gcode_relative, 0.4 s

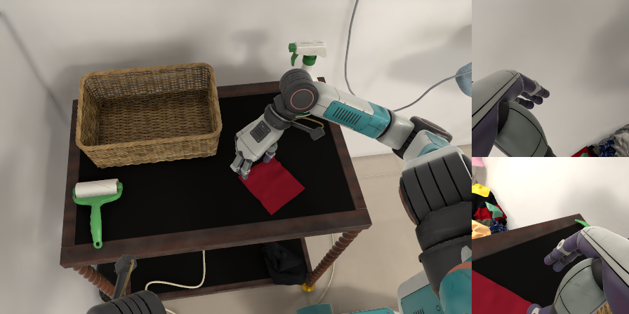R 257 -439 118, 1 0 -100, 89 45 1, 56, tips 15 12 122, 24 82 123, 6 83 123, -9 31 78, -19 33 71. L 592 -83 274, 0 0 -100, -100 0 0, 93, tips 15 10 122, 21 -103 119, 4 -105 123, -13 -106 119, -28 -102 98. Camera 386 -1 943, -9 -49 -87, -99 14 3

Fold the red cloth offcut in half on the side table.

T1 G91 G1 X-46.0 Y2.7 Z-41.2 A-0.2 B0.2 C3.3 S55.8
T1 M100 (thumb) 0.0 -2.0 0.5
T1 M100 (index) 0.0 1.2 -0.5
T1 M100 (middle) 0.0 1.6 0.4
T1 M100 (ring) 0.1 1.1 0.4
T2 G91 G1 X-0.2 Y-5.4 Z0.0 A0.0 B0.0 C-0.5 S93.1
